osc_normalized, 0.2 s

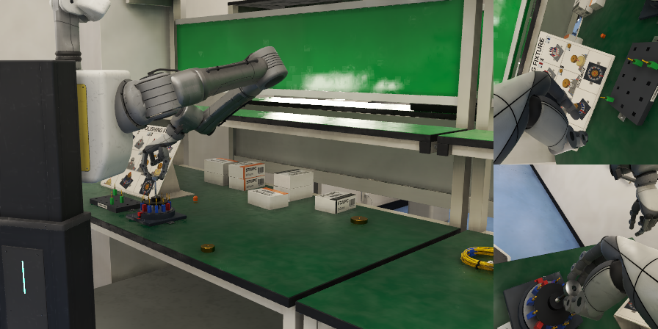R 449 -45 149, -4 0 -100, -11 99 0, 23, tips 15 31 134, 26 70 135, 7 70 135, -11 47 60. L 558 301 180, 44 26 -86, -64 76 -9, 10, tips 15 -32 134, 17 -70 135, 7 -47 80, -11 -44 71. Base. Camera -1227 -861 515, 94 28 -18, 28 -96 0

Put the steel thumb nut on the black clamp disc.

[0.001, -0.003, -0.023, 0.000, 0.000, 0.000, 0.85, 0.000, 0.000, 0.000, 0.000, 0.000, 0.000, 0.000, 0.000, 0.000, 0.000, 0.000, 0.000, 0.000, 0.000, 0.000, 0.000, 0.000, 0.000, 0.80, 0.000, 0.000, 0.000, 0.000, 0.000, 0.000, 0.000, 0.000, 0.000, 0.000, 0.000, 0.000, 0.000, 0.000, 0.000]
